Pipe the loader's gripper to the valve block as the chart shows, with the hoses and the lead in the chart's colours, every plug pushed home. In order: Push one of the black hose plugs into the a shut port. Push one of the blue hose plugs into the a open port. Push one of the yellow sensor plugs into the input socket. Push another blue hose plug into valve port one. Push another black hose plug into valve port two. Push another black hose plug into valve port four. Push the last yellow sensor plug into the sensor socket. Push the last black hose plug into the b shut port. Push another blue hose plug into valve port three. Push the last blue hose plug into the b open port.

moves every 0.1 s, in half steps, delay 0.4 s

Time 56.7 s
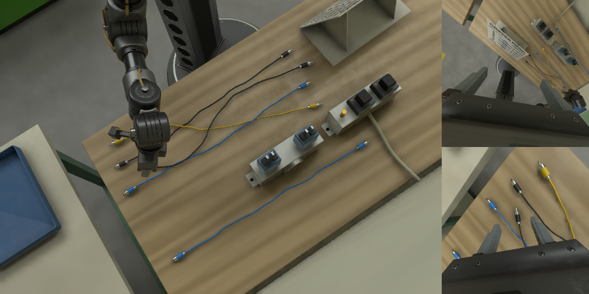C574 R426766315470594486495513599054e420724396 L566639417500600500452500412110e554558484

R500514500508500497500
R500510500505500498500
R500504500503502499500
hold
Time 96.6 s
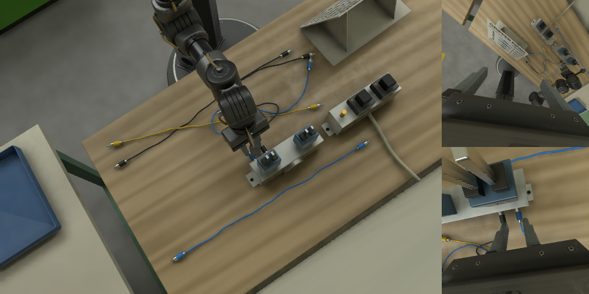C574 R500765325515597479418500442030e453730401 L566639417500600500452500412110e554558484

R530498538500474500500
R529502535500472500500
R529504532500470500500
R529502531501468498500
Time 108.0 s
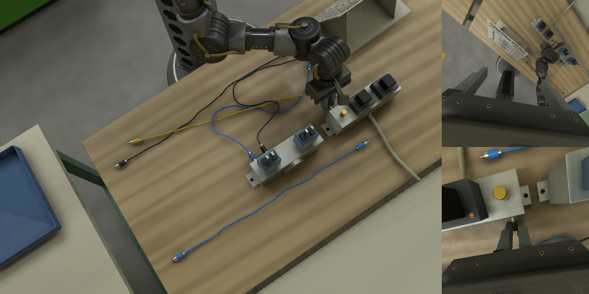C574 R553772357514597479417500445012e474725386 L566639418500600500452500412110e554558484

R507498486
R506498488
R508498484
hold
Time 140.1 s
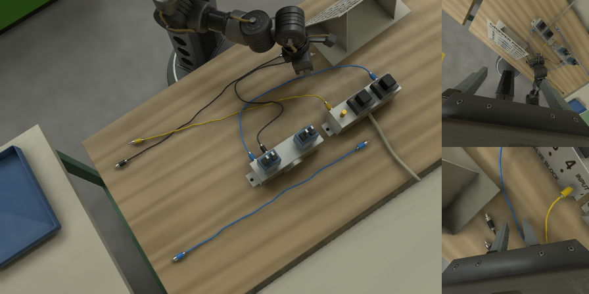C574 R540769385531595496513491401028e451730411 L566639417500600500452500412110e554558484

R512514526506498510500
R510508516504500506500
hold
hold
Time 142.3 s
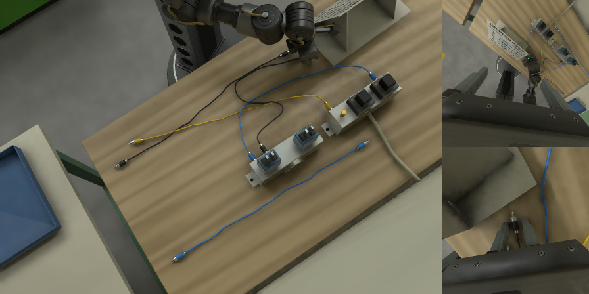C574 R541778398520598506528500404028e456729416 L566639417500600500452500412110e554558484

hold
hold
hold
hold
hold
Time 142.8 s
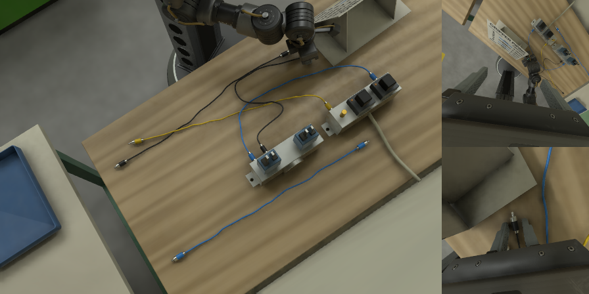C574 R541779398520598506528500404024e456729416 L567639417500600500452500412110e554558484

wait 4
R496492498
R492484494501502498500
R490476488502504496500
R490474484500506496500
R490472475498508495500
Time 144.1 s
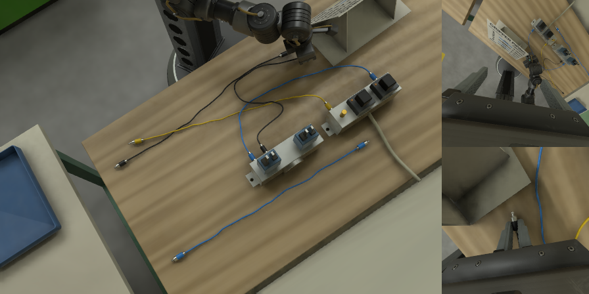C574 R539773396523597506525500403012e455729421 L567639417500600500452500412110e554558484

R504492475496512496500
R502498487
hold
R500500500
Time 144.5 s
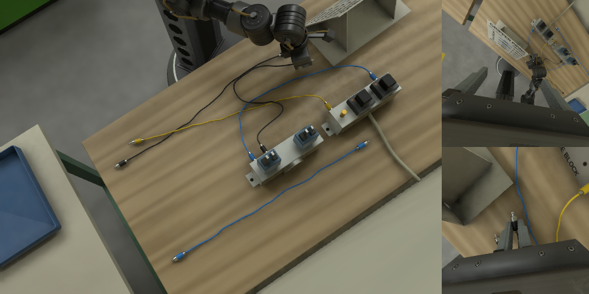C574 R538770389527596502515497401012e454729420 L566639417500600500452500412110e554558484

hold
hold
hold
R501500498500504500500
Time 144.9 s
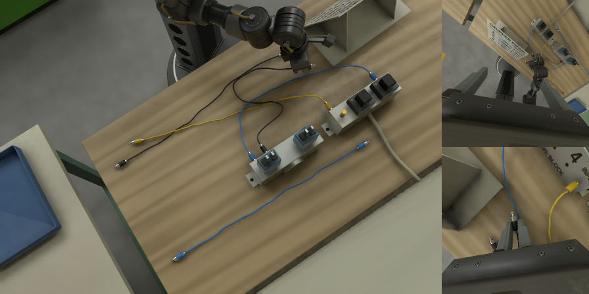C574 R539769385529596498510495401012e453729417 L566639417500600500452500412110e554558484

R505500494502510501500
R512498490504516502500e521500490
R516498486504522504500
R518498482506528505500e534500481
R521496477506536505500e540498478
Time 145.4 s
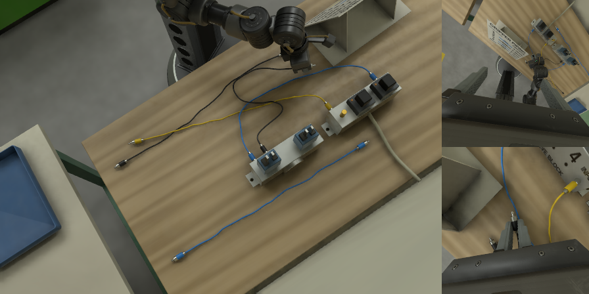C574 R539769385529596498508495400012e453729417 L566639417500600500452500412110e554558484

R520494474504540504500e544496475
R520494470503540504500e544496471
R521492468503542504500e545494473
R521490468503540504500e544492475
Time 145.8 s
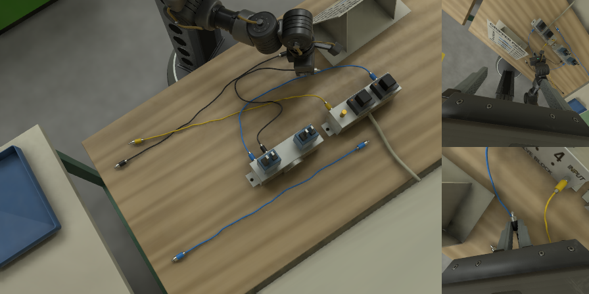C574 R542768382526597496490499401012e458729413 L567639417500600500452500412110e554558484

R517490471501536503500e539492477
R514490476500532500500e532492480
R511492479500526500500
R507494486500518500500e518494491
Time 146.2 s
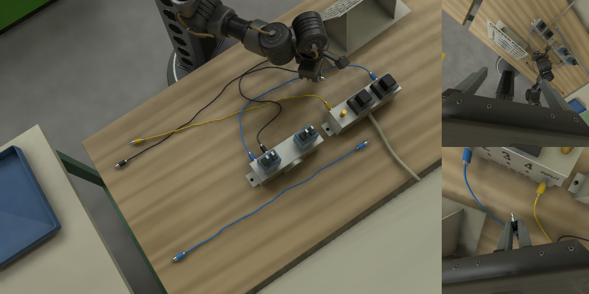C574 R547767375521597491461500408012e467729407 L566639417500600500452500412110e554558484

R504496493500510500500
R501498498
hold
hold
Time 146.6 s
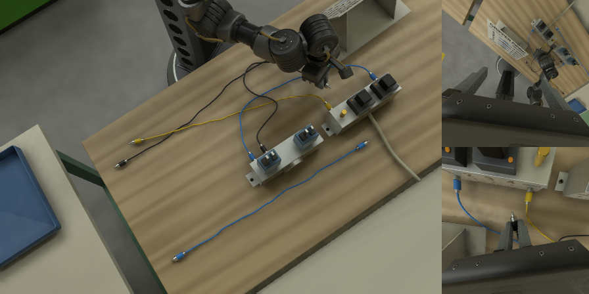C574 R549765370518597487443500418012e473727402 L567639417500600500452500412110e554558484

hold
hold
hold
hold
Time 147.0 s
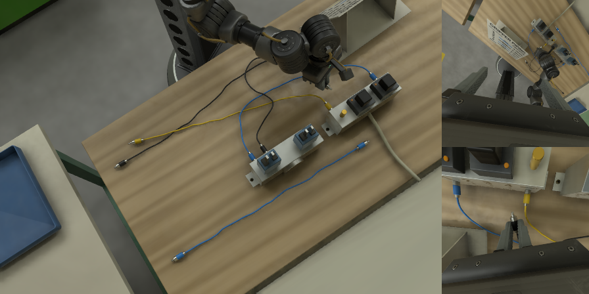C574 R550765370518597487440500420012e475727402 L567639417500600500452500412110e554558484

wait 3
R507502499502502501500
R513504500
R522506500504506500500
R529508501506508501500
R535510502508510502500
R538512504506512501500
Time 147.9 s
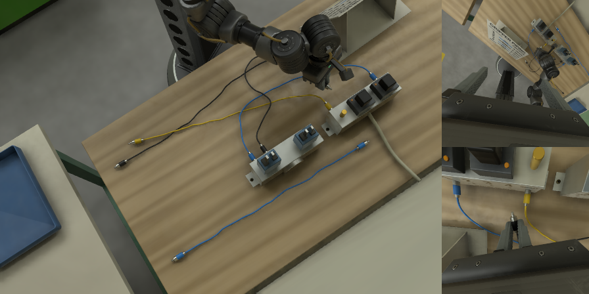C574 R551765370517598487440500420012e476726401 L566639417500600500452500412110e554558484

R538512505505514498500
R538512505504516497500
R539510511504518496500
R540512514503520495500
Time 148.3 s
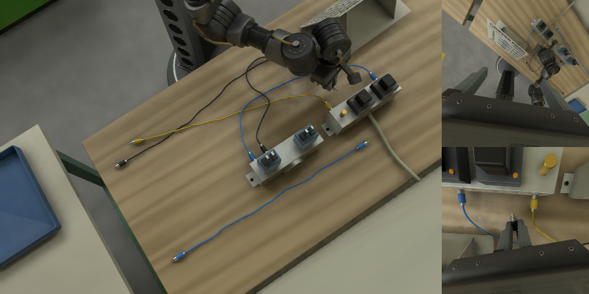C574 R557767370516598491435503424012e481724397 L567639417500600500452500412110e554558484

R542512514501520494500
R540512514501518494500
R537506512500516496500
R529502513497512496500
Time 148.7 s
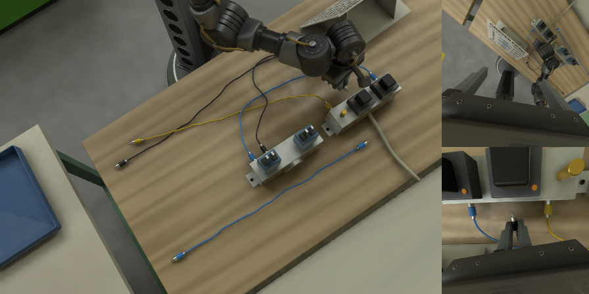C574 R564770371516598491427506431012e484723392 L566639417500600500452500412110e554558484

R522500509
R517502506498504499500
R510500503
hold
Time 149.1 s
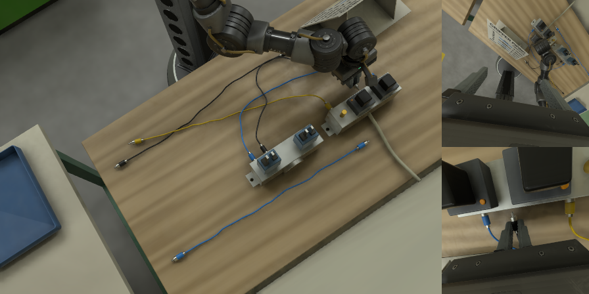C574 R573772374518598490419509442012e488720387 L567639417500600500452500412110e554558484

hold
hold
hold
hold
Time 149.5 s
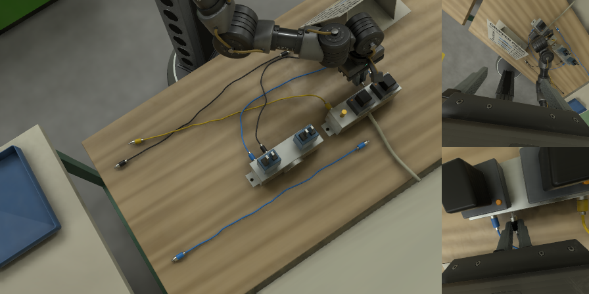C574 R576772375518597487417508445012e491719386 L567639417500600500452500412110e554558484

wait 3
R501498498
hold
R504500497
R504500496
R503498495
R502498496
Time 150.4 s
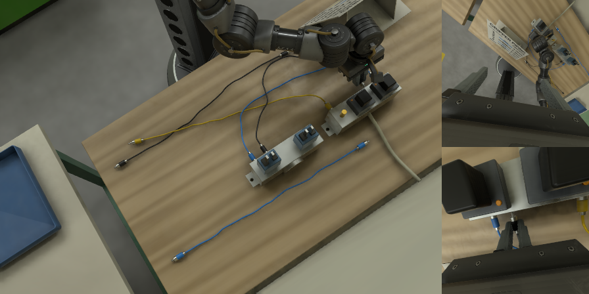C574 R576772375518597487417509445012e491719386 L566639417500600500452500412110e554558484

R504500497
R503498495
hold
hold
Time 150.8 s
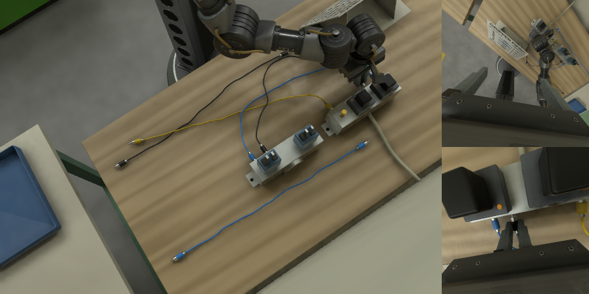C574 R577772374518597487417508445012e491718385 L566639417500600500452500412110e554558484

hold
hold
hold
R502498496
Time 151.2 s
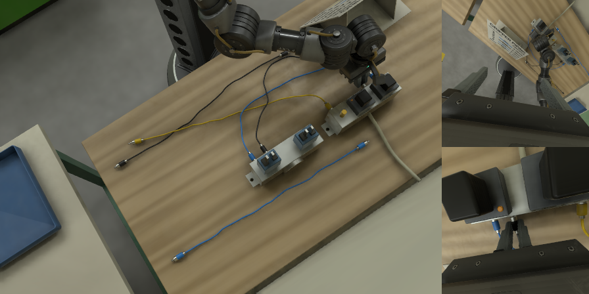C574 R577772374518598488417508445012e492718385 L567639417500600500452500412110e554558484

R503498495
R505498494
R506498492
R506498492
R507500490
R507500490
R508500488
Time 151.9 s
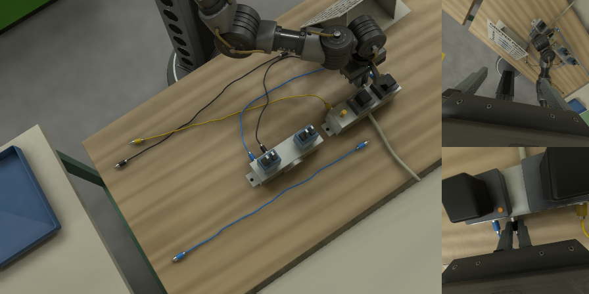C574 R577772373518598488417508445012e492718385 L566639417500600500452500412110e554558484

R509500487
R509500487
R508500488
R508500488
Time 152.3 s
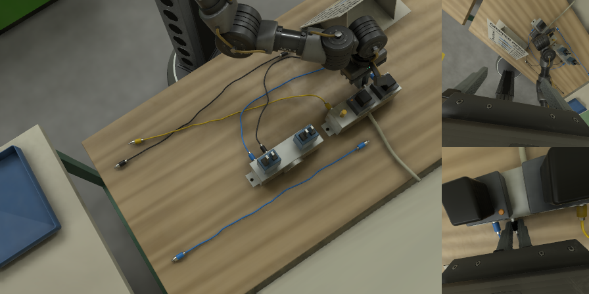C574 R578772373518598488417508445012e493717385 L566639418500600500452500412110e554558484

R511500488
R512500486
R513500484
R513500482
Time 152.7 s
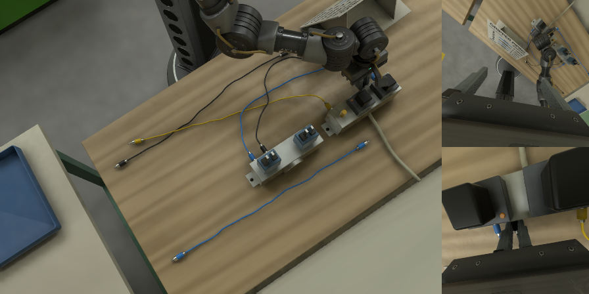C574 R578772372518598488417508445012e493717384 L566639418500600500452500412110e554558484

hold
hold
hold
R511500488
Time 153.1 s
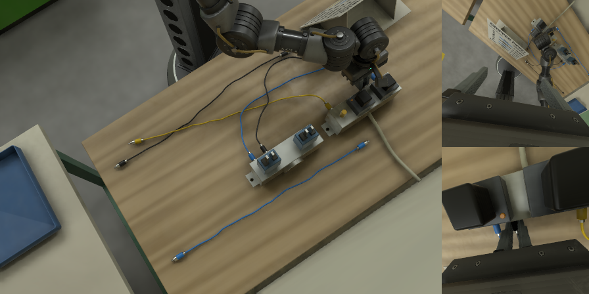C574 R578772372517598488417508445012e494717384 L566639418500600500452500412110e554558484

R507500490
R504500496
R501500498
R499500502
R498500504
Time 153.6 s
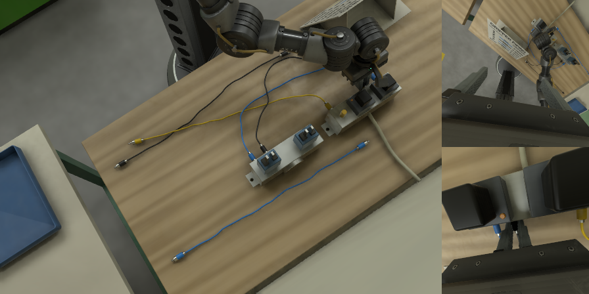C574 R578772372517598488417508445012e494717384 L566639418500600500452500412110e554558484

hold
hold
hold
R499500502
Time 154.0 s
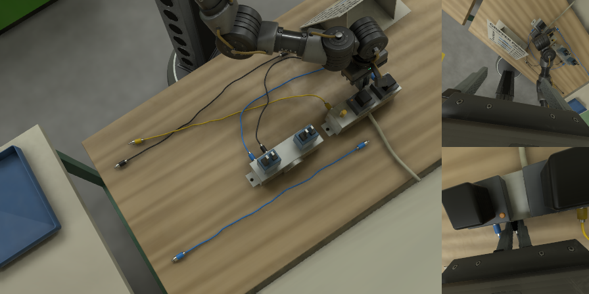C574 R578772372518598487417508445012e493717384 L567639417500600500452500412110e554558484

R500500500500500500514
R500500500500500500512
hold
hold
hold
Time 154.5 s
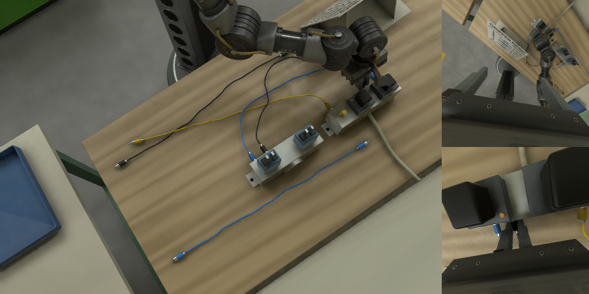C574 R578772372519597487417509445012e492717384 L567639417500600500452500412110e554558484

hold
hold
R499492502
R498484504
R495476506
